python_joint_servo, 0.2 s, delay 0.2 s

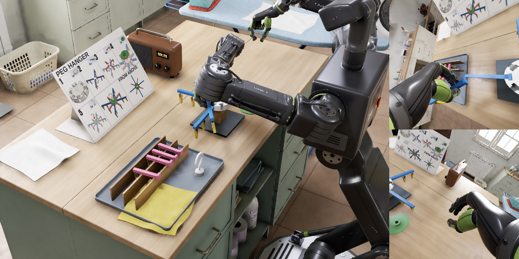R joints 83 81 -68 100 -84 64 -163, 486 -379 220, 0 26 -97, 99 12 3, 15, tips 15 31 125, 24 62 125, 6 62 125, -10 41 66, -21 39 59. L joints 110 23 -101 104 84 -104 109, 453 110 190, -21 8 -97, -80 -59 13, 6, tips 15 -35 124, 24 -56 126, 7 -57 125, -10 -43 56, -22 -42 51. Torso joints 429. Base. Camera -228 1393 1162, 40 -69 -60, -87 -50 0
right.servo_j([1.442, 1.414, -1.181, 1.753, -1.472, 1.114, -2.849])
right.gripper.move(0.015)
right.move_thumb(0.015, 0.031, 0.125)
right.move_index(0.024, 0.062, 0.125)
right.move_middle(0.006, 0.062, 0.125)
right.move_ring(-0.010, 0.041, 0.066)
right.move_little(-0.021, 0.039, 0.059)
left.servo_j([1.926, 0.409, -1.769, 1.823, 1.462, -1.809, 1.904])
left.gripper.move(0.006)
left.move_thumb(0.015, -0.035, 0.124)
left.move_index(0.024, -0.056, 0.126)
left.move_middle(0.007, -0.057, 0.125)
left.move_ring(-0.010, -0.043, 0.056)
left.move_little(-0.022, -0.042, 0.051)
torso.move(0.429)
base.move(0.000, 0.000, 0.000)

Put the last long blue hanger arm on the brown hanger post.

right.servo_j([1.439, 1.415, -1.183, 1.755, -1.474, 1.109, -2.848])
right.gripper.move(0.016)
left.servo_j([1.977, 0.191, -1.858, 1.604, 1.696, -1.832, 2.167])
left.gripper.move(0.000)
left.move_thumb(0.018, -0.061, 0.112)
left.move_index(0.021, -0.043, 0.120)
left.move_middle(0.005, -0.044, 0.119)
left.move_little(-0.021, -0.041, 0.051)
torso.move(0.432)
